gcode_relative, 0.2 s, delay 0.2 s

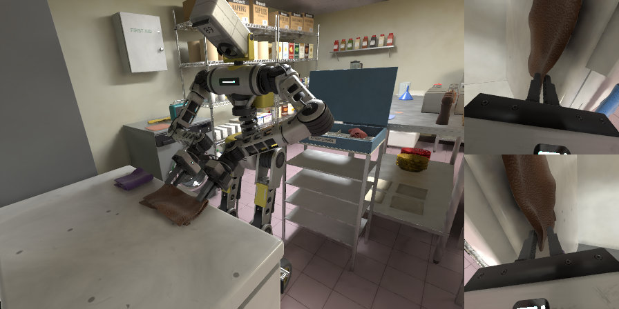R 477 13 884, 84 -1 -55, 55 -1 84, 22. L 481 189 883, 84 -1 -54, -54 1 -84, 8. Base. Camera 880 715 1266, -68 -64 -34, -67 74 -6

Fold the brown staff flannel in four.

T1 G91 G1 X-10.4 Y0.0 Z5.2
T2 G91 G1 X-10.5 Y0.0 Z6.2 A0.0 B0.0 C0.0 S21.8
